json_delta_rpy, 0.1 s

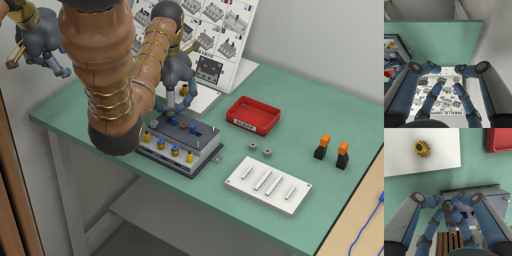R 550 84 78, 0 0 -100, -69 -72 0, 32, tips 0 -25 179, 25 0 179, -1 26 179, -26 -1 178. L 380 304 221, 46 6 -88, -72 61 -33, 50, tips 0 35 179, 35 0 179, 0 -35 179, -34 0 179. Base. Camera -348 -800 1102, 56 50 -66, 67 -74 0

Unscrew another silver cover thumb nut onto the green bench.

{"right": {"grip": 0.15, "thumb": {"thumb_x": 0.0, "thumb_y": 2.7, "thumb_z": 0.3}, "index": {"index_x": -2.9, "index_y": -0.1, "index_z": -0.2}, "middle": {"middle_x": 0.9, "middle_y": -3.0, "middle_z": -0.2}, "ring": {"ring_x": 2.9, "ring_y": 1.1, "ring_z": -0.2}}}
